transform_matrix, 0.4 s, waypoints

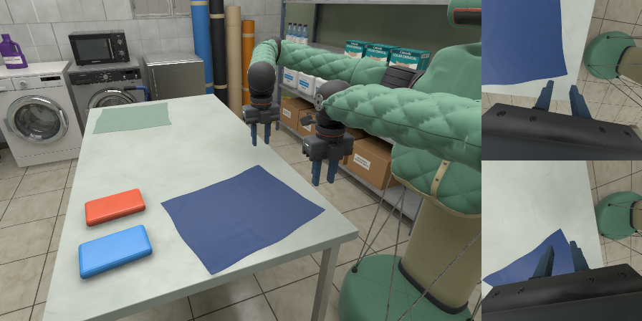R 602 -277 101, -1 0 -100, -99 10 1, 32. L 550 -4 102, 0 1 -100, -100 10 0, 32. Camera 965 497 508, -31 -81 -49, -93 36 -2
right matrix: -0.105 -0.994 -0.007 0.602 -0.994 0.105 0.001 -0.277 -0.001 0.007 -1.000 0.101; gripper: 0.032
left matrix: -0.098 -0.995 -0.002 0.550 -0.995 0.098 0.006 -0.004 -0.006 0.002 -1.000 0.102; gripper: 0.032

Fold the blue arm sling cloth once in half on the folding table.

right matrix: 0.220 -0.976 -0.003 0.605 -0.976 -0.220 0.000 -0.273 -0.001 0.003 -1.000 0.076
left matrix: 0.226 -0.974 0.000 0.544 -0.974 -0.226 0.005 -0.011 -0.005 -0.001 -1.000 0.075
